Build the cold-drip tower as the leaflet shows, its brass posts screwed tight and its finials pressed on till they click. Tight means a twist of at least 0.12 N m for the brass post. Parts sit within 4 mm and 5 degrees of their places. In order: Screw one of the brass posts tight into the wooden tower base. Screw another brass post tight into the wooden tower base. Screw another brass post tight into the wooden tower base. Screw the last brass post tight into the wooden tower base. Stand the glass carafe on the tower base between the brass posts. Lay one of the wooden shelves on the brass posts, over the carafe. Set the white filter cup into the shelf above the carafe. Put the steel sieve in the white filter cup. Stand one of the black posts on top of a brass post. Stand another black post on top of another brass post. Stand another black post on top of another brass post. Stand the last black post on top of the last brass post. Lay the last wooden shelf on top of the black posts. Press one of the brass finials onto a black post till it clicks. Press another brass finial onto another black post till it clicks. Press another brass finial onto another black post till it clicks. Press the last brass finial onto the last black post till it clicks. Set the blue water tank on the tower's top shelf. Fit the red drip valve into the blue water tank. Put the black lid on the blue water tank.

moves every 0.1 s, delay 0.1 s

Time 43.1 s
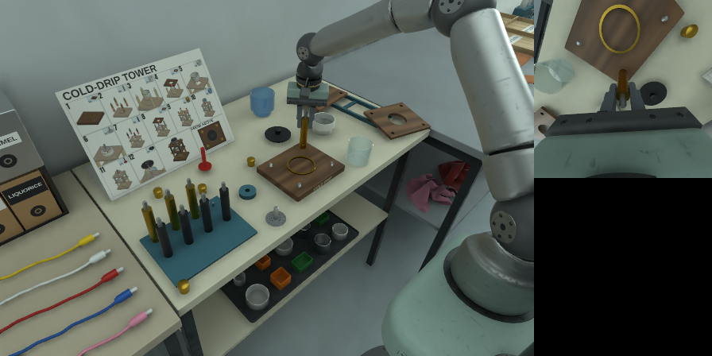C541 R530649475500600501402500521022e588549417

R500501500500554501500
R500501500500554501500
R500501500500554501500
R500501500501554500500
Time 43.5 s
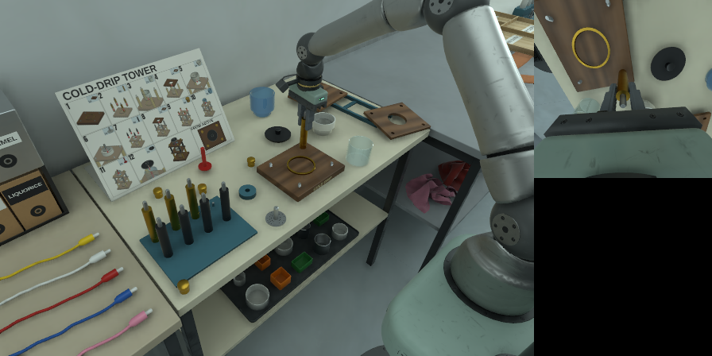C541 R531649475500600501450499586022e583547414

R500501501501554500500
R500501501501553501500
R500501501501553501500
R500500501501554500500
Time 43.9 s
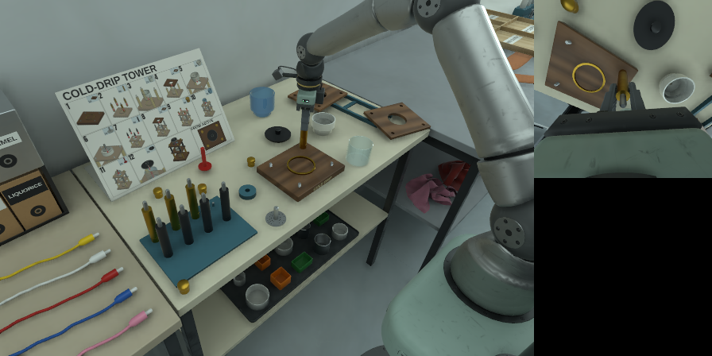C541 R531649474500600501529499596022e577546410

R499500501501554500500
R500500501501554500500
R500500501501554500500
R500500502501553500500
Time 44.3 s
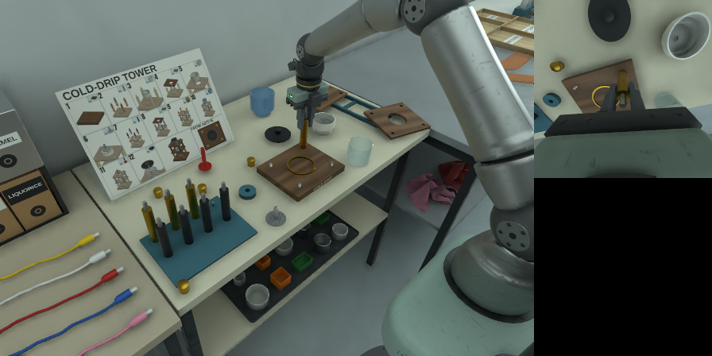C541 R531649474501600500591499543022e570545406

R500500502501553501500
R500500502501554501500
R500500502501554500500
R500500502501554500500
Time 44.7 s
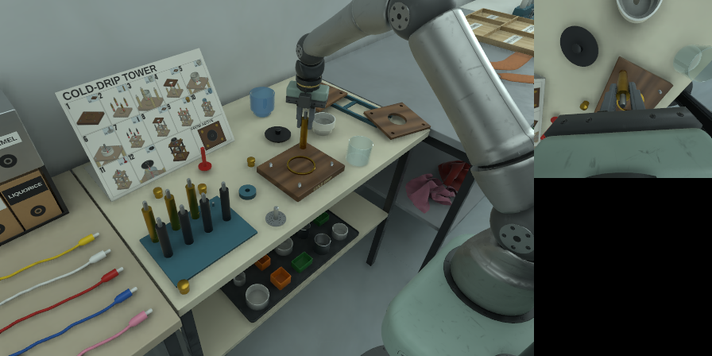C541 R531649473500600500593500462022e564545403

R500500502501554500500
R500500501501554500500
R500500501501553501500
R500500501501553501500
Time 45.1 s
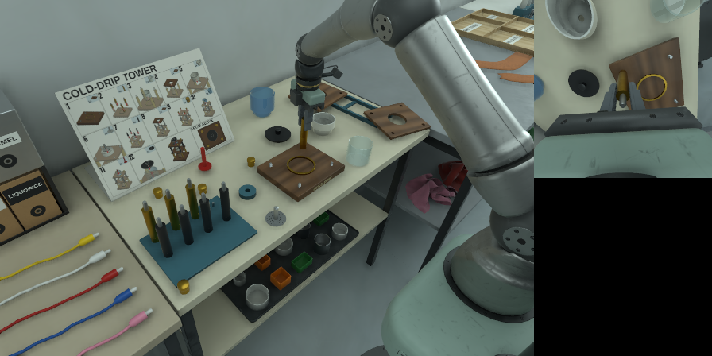C541 R530649473500600500535500406022e557547399

R500500501501554500500
R500500501501554500500
R500500501501544500500
R500500501501526500500
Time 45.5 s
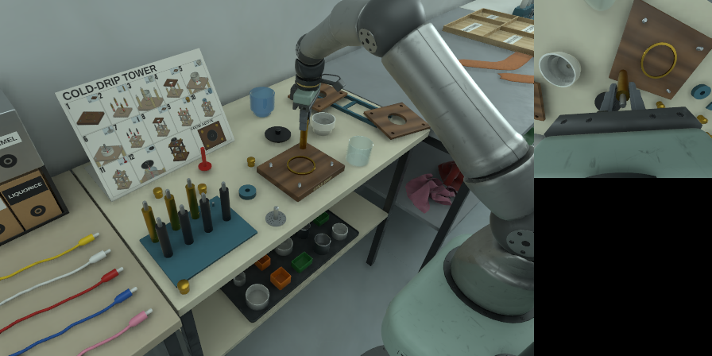C541 R530649474500600500456500410022e551550396

R501500501501512500514
R500499501501504500510
R500500500
hold
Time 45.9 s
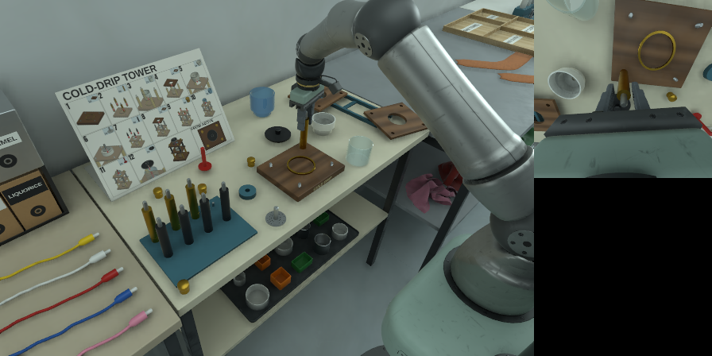C541 R530649474500600501441501419032e549550395

R500501499500488500500
R500500499500468500500
R501499500500454499500
R500499500500449499500
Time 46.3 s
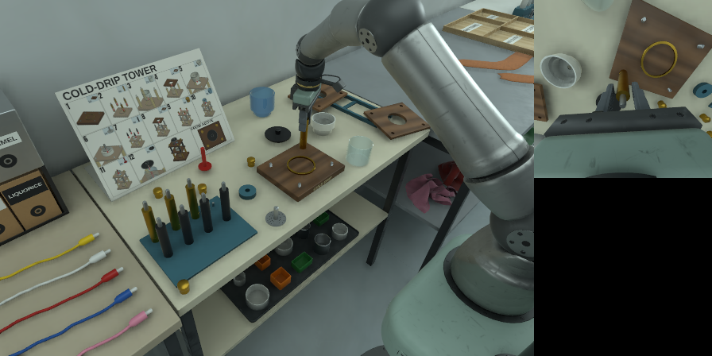C541 R530649474500600501470501405032e551549396

R500500500500449500500
R501501500500450500500
R500500500500450499500
R499500500500449499500
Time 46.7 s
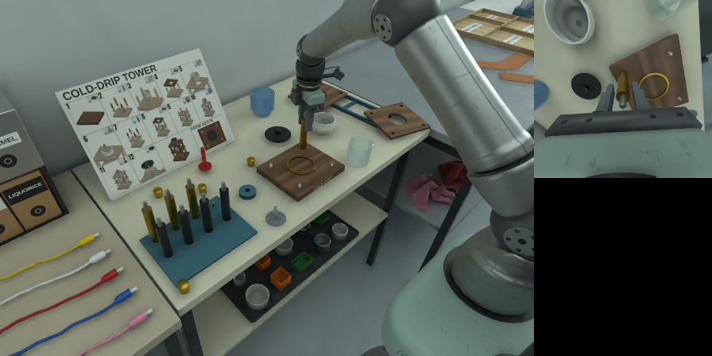C541 R530649473501600501554501416032e558546399

R500500500499449500500
R501500500499450500500
R500500500500450499500
R499500500500449499500
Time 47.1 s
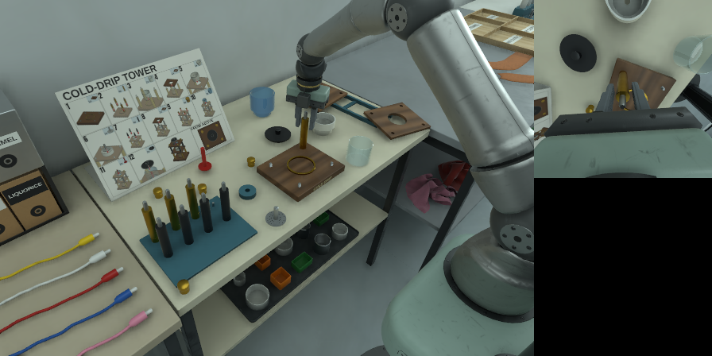C541 R531649474500600501595500469032e563545402

R500500500500449500500
R501500501500450500500
R500500500500450499500
R500500500499449499500
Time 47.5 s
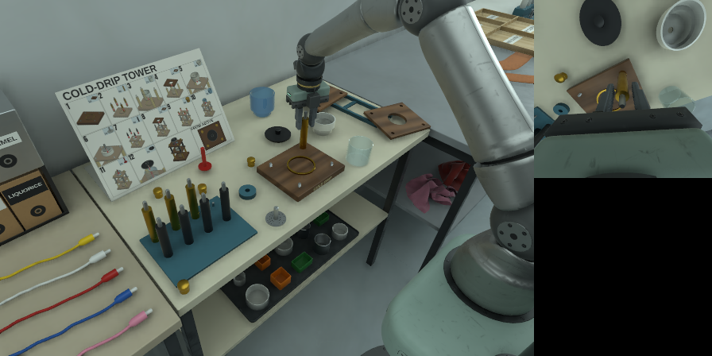C541 R531649474500600502589499545032e569545405

R500500500499449499500
R500500500500450500500
R500500499500450500500
R500500500500449500500
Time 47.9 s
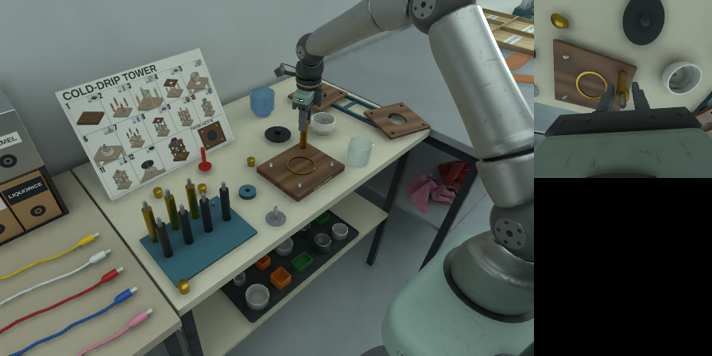C541 R531649474500600501522499598032e576545410

R500501500500449499500
R500500501500450499500
R500500501500450500500
R500501500500449500500
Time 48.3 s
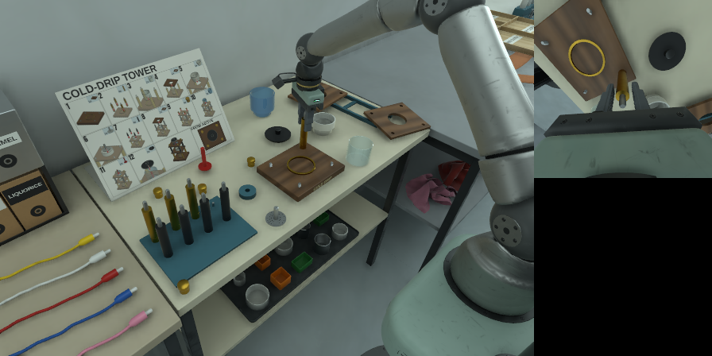C541 R530649475500600501455499589032e580547412

R500501499500449499500
R500500500500450499500e516506510
R500499500500450500500
R500499500500449500500
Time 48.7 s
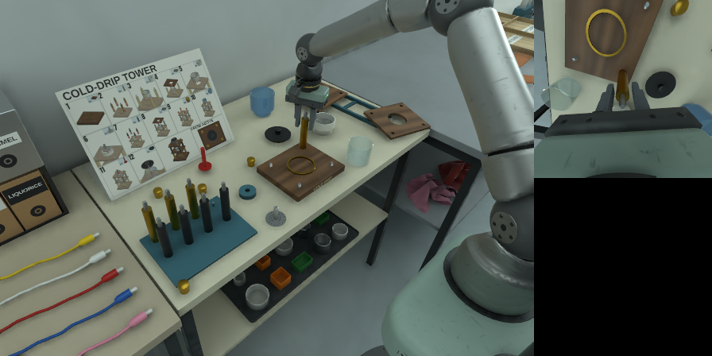C541 R530649475500600501405500532032e587549416

R499500500500461500500
R500500500500482500500
R500500500
hold
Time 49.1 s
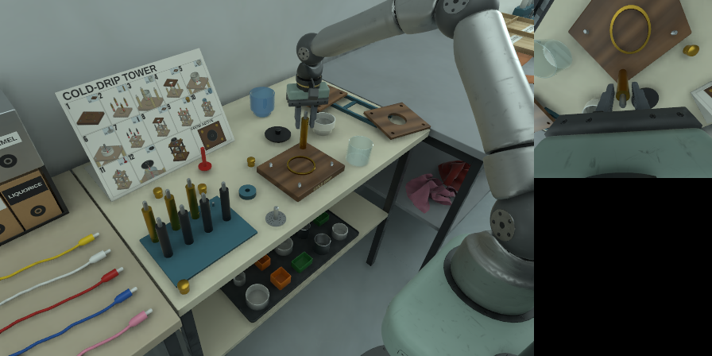C541 R530649474500600501401500486032e591551419

hold
R500500500500500500486
hold
hold
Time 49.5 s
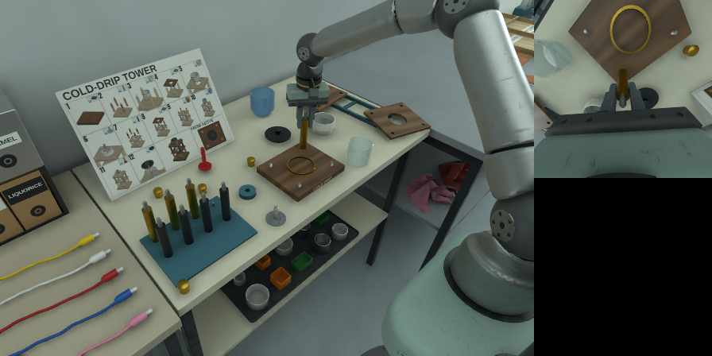C541 R530649474500600501401500487022e591551419

hold
R500500500500512500494
R500500500500533500500
R500500499500547500500
R500500500500551501500
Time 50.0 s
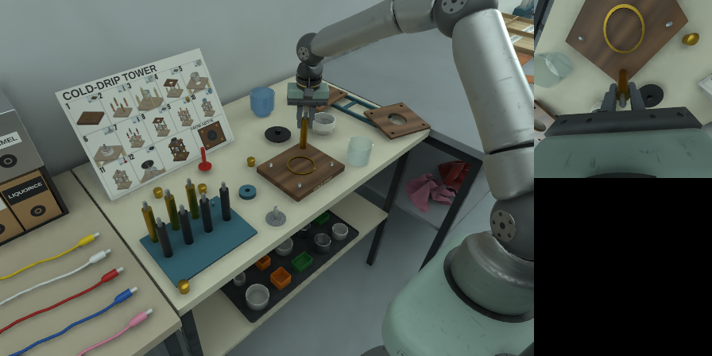C541 R530649474500600501401500510022e589550418

R500500500500551501500
R500500500500551501500
R500501500500551501500
R500501500500551501500
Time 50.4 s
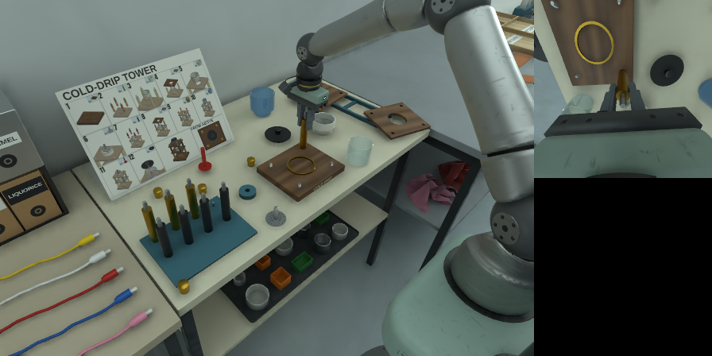C541 R531649475500600501445499583022e582547413

R500501500500551500500
R500501501501551500500
R500501501501551500500
R500501501501551500500
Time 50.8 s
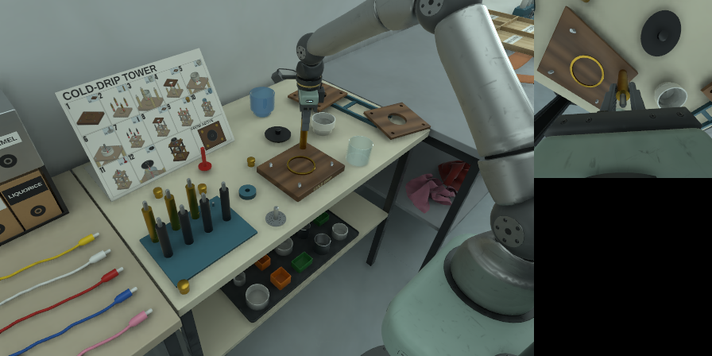C541 R531649474500600501510499599022e577546411

R500501501501551500500
R500501501501551500500
R500501501501551500500
R500501501501551500500
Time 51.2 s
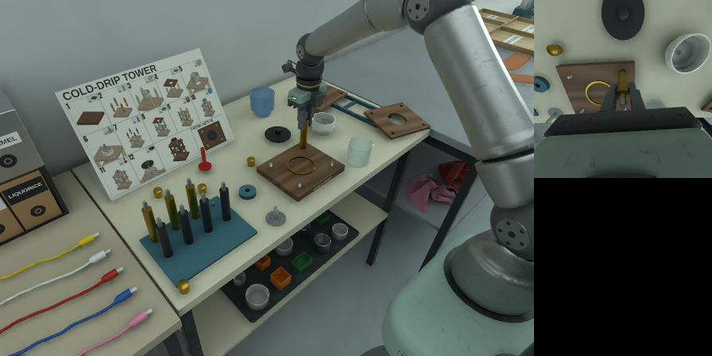C541 R531649474501600500584499555022e570545406

R500500501501551500500
R501500501501551500500
R501500502501551500500
R501500501501551500500
